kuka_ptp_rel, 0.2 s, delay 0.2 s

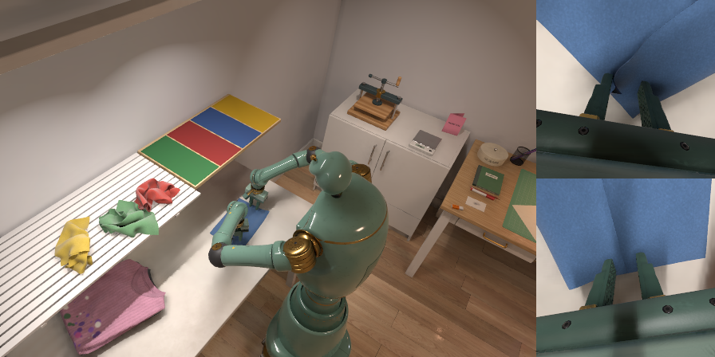R joints 76 28 -93 85 95 -85 -12, 510 -127 804, 5 6 -100, 99 11 6, 27. L joints 72 25 -91 93 94 -97 55, 458 94 803, 1 2 -100, -70 -71 -2, 33. Torso joints 321. Base. Camera -199 963 2302, 36 -61 -70, -82 -57 8

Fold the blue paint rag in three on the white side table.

R: PTP_REL {A1 1.41, A2 -0.15, A3 0.61, A4 -0.71, A5 1.97, A6 -1.07, A7 2.88}
R: GRIP(55.0)
L: PTP_REL {A1 1.49, A2 0.16, A3 1.41, A4 -2.51, A5 2.45, A6 -0.49, A7 -2.14}
L: GRIP(55.3)
